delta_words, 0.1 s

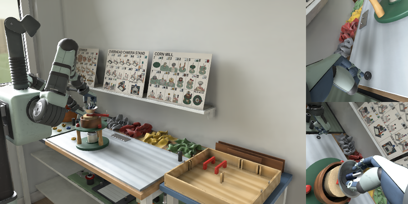R -376 411 1480, 0 100 0, 51 0 86, 29, tips 13 18 105, 20 60 105, 5 60 105, -8 34 55. L -498 609 1749, 0 100 0, -100 0 -4, 0, tips 18 -36 68, 15 -37 103, 5 -36 63, -9 -34 55. Base. Camera 657, 0 25 97, 100 1 0

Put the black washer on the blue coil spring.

R right 1 up 5 open 1t500500500i500500500m500500500r500500500 L right 0t500499500i500498500m500500500r500500500 B500500500
